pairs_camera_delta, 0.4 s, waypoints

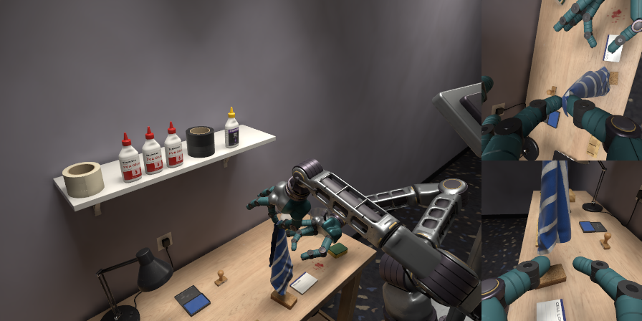R 279 421 1500, -79 52 -32, -55 -39 74, 38, tips 0 -35 232, 37 164 207, 0 31 234, -37 164 207. L 152 242 1293, -17 58 79, 72 62 -30, 0, tips 0 17 233, 37 -125 232, 0 -10 236, -37 -124 232. Camera 2103, -1 -91 -42

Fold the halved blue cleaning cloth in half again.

R: position x=-14 y=-4 z=+4 rotation rx=-0.5 ry=+2.6 rz=+0.8 thumb thumb_x=+0 thumb_y=+0 thumb_z=+0 index index_x=+0 index_y=+0 index_z=+0 middle middle_x=+0 middle_y=+0 middle_z=+0 ring ring_x=+0 ring_y=+0 ring_z=+0 | L: position x=-20 y=-11 z=+13 rotation rx=+5.1 ry=-15.2 rz=-15.7 thumb thumb_x=+0 thumb_y=-10 thumb_z=-4 index index_x=+0 index_y=+0 index_z=+0 middle middle_x=+0 middle_y=+15 middle_z=-7 ring ring_x=+0 ring_y=-1 ring_z=+0
